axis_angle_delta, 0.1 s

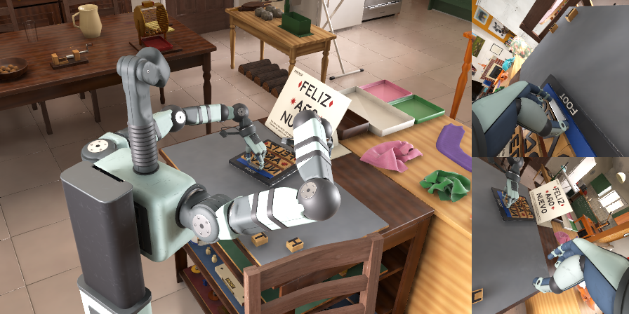R 436 -297 277, 0 0 -100, 97 26 0, 28, tips 12 11 104, 12 68 105, 5 37 63, -8 34 56. L 611 41 46, 0 0 -100, 14 99 0, 30, tips 13 -10 105, 13 -67 105, 5 -38 53, -8 -36 46. Base. Camera -661 -837 1108, 66 50 -55, 61 -79 0

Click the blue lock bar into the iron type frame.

right position: 0.0 0.0 0.0; rotation: 0.22 -0.62 -0.76 0.1; gripper: 2.8; thumb: 0.0 0.0 0.0; index: 0.0 0.0 0.0; middle: 0.0 0.0 0.0; ring: 0.0 0.0 -0.1
left position: 0.0 0.0 -0.1; rotation: 0.19 -0.48 0.86 0.1; gripper: 1.5; thumb: 0.0 -1.5 -0.2; index: 0.1 1.4 -0.2; middle: 0.0 0.0 0.0; ring: 0.0 0.0 0.0
base: 0.0 0.0 0.0
